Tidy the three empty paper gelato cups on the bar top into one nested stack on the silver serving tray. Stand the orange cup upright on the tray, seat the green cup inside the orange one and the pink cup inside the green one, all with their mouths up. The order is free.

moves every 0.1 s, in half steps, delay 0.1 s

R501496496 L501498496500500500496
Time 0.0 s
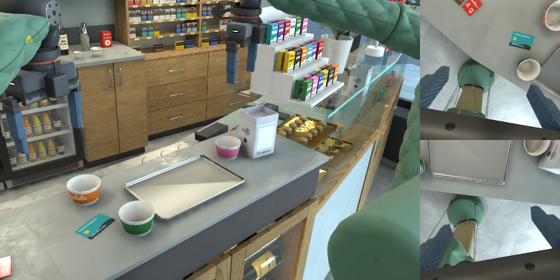C526 R522573472501600500546499589110e643552464 L433582399500600499546501589110e412583287

R501496496 L501504508e505496514
L498514529e513482523
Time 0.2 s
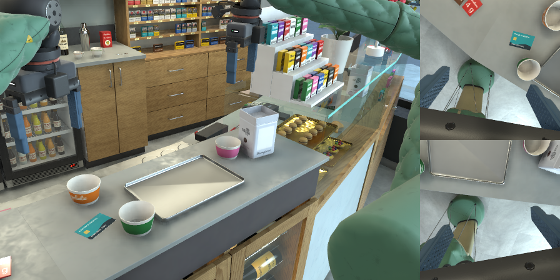C526 R522573472501600500546500589110e643552464 L433583400500600499546501589106e412583287

L493526558e523466536
L489538583e536450551
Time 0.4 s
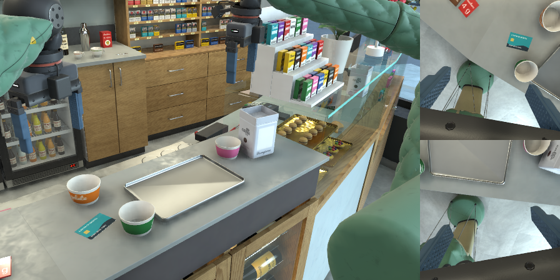C526 R521573472501600500546500589110e643552464 L432585404500600499546501589106e414581288

L488548597e545442563
R502498497 L485550597e541464575
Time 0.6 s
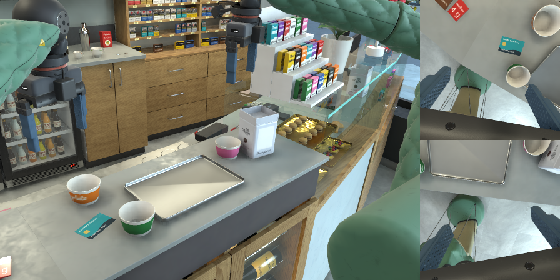C526 R521573472501600500546500589110e643552464 L431590414500600499546501589106e417575292

L485550592e527502586
L486560590e518532595
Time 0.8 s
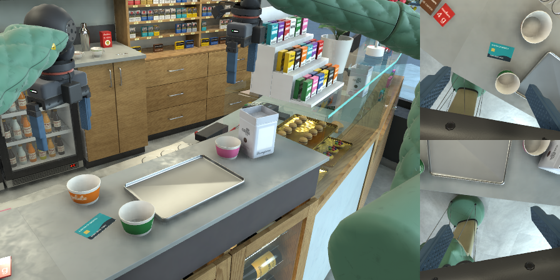C526 R522574473501600500546500589110e643552464 L429595425500600498546502589106e422570299

L487568589e515544595
L490570581e514546589
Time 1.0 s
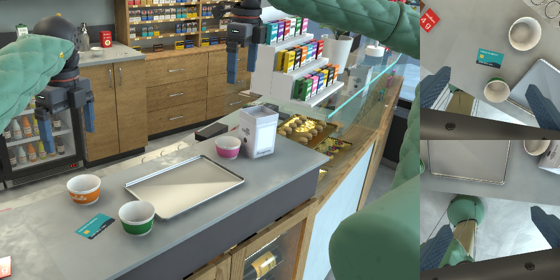C526 R522573472501600500546500589110e643552464 L428600432500600498546501589106e424572307

L491578577e514552587
L490582568e513556578
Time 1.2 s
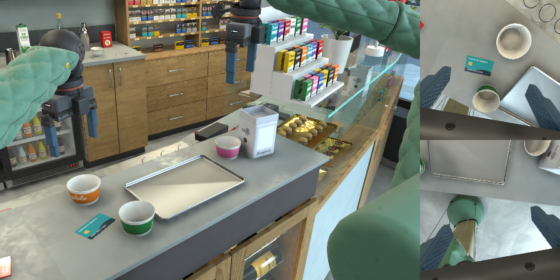C526 R521573472501600500546499589110e643551464 L426610443500600499546501589106e425576316

L492588557e510560569
L493588545e507558556
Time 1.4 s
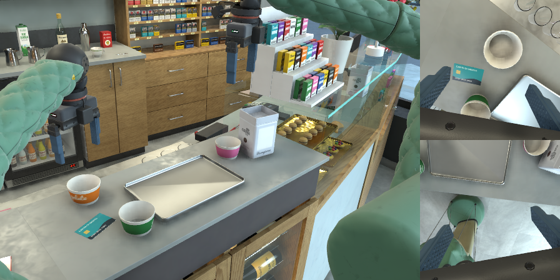C526 R522573472501600500546500589110e644552464 L426617449500600499546501589106e426581323

L497578530
L499556517
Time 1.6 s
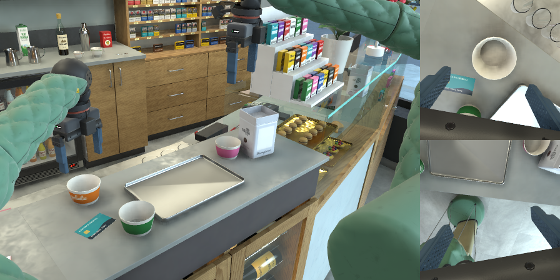C526 R522573472501600500546500589110e644552464 L425629456500600499546501589106e426586327

L501530506
hold
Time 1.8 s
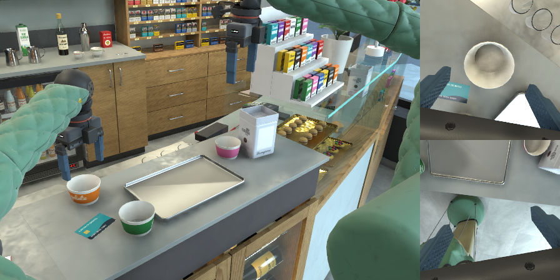C526 R521573472501600500546500589110e643552464 L424634457500600499546501589106e426589329

hold
hold
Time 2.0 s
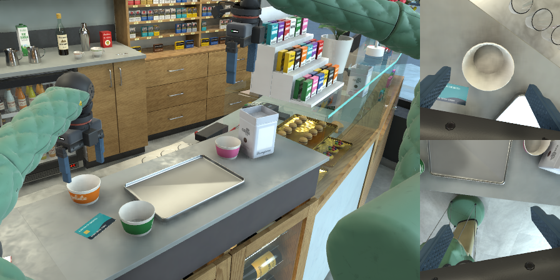C526 R521573472501600500546500589110e644552464 L424635457500600499546501589106e426590329

hold
hold
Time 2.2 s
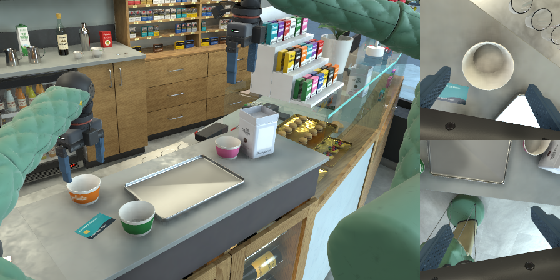C526 R522573472501600500546500589110e644552464 L425635457500600499546501589106e426590330

hold
L501494493
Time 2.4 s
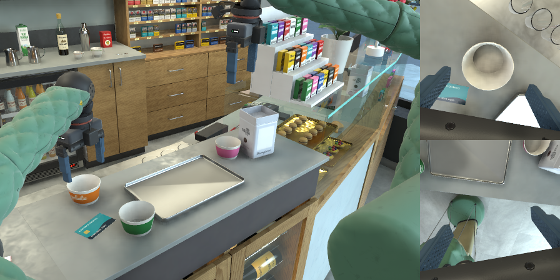C526 R522573472501600500546500589110e643552464 L425635458500600499546501589106e426590330

hold
hold
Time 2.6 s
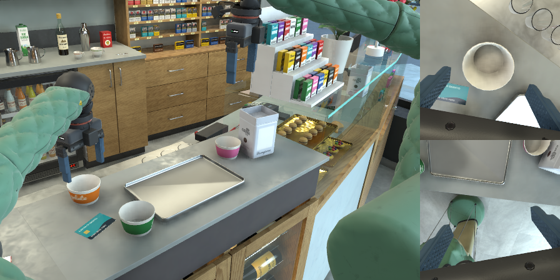C526 R521573472501600500546500589110e643552464 L424635457500600499546501589106e426590329

hold
hold
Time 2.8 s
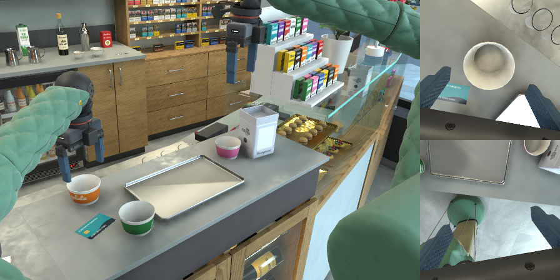C526 R522573472501600500546500589110e643552464 L424635457500600499546501589106e426590329

L498514496
L496532495
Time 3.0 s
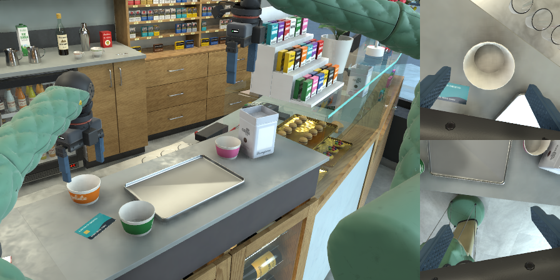C526 R522573472501600500546500589110e643552464 L424635457500600499546501589106e426590329

L495546494
L496546495500500500476
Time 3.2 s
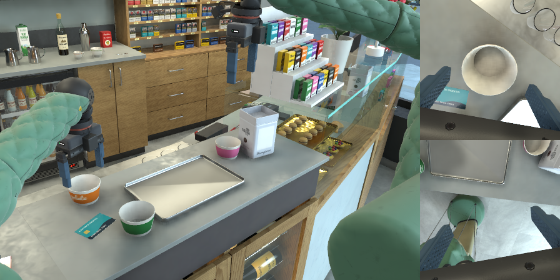C526 R522573472501600500546500589110e643552464 L424640457500600499546501589106e425592329

L498540496
L500526497
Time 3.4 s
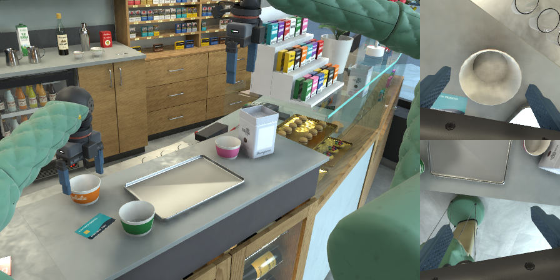C526 R521573472501600500546500589110e643552464 L423645457500600499546501589101e424595329

L501510498
L502506497
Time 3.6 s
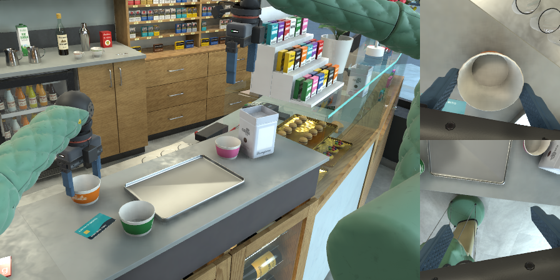C526 R522573472501600500546500589110e644552464 L423647457500600499546501589084e423596329

hold
hold
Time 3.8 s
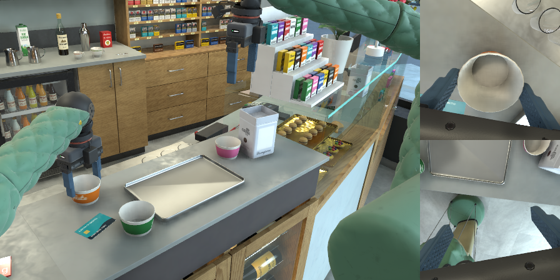C526 R522573472501600500546500589110e644552464 L423647457500600499546501589084e423596329

hold
hold
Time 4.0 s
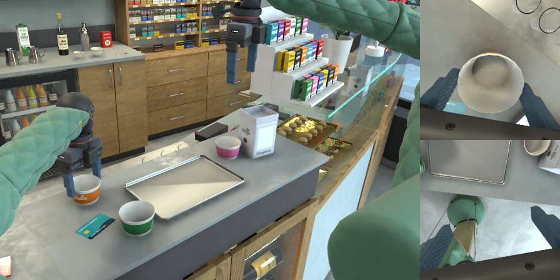C526 R522573472501600500546500589110e643552464 L423648457500600499546501589083e423597329

hold
L501496496503500500497
L501496496501500498497
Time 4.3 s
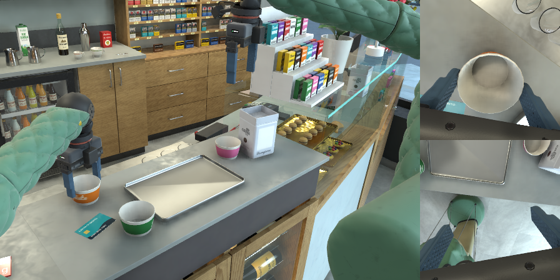C526 R522573472501600500546500589110e643552464 L423648457500600499546501589082e423597329

L501496496500500500497
L501496498500500500497
